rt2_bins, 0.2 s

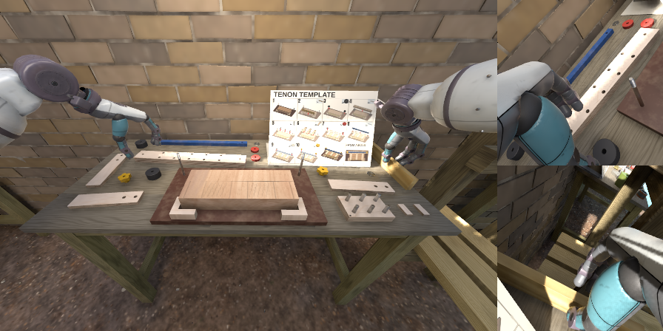R 876 -465 56, 10 2 -100, 14 -99 0, 32, tips 22 33 152, 30 85 154, 6 86 154. L 694 443 135, 0 0 -100, -94 34 0, 76, tips 22 -10 153, 30 -106 155, 6 -107 154. Camera 264 13 422, 79 12 -60, 15 -99 0

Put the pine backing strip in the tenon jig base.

0 129 128 125 128 128 128 186 128 129 128 128 127 128 128 127 128 128 128 128 128 128 128 91 128 128 128 128 128 128 128 128 128
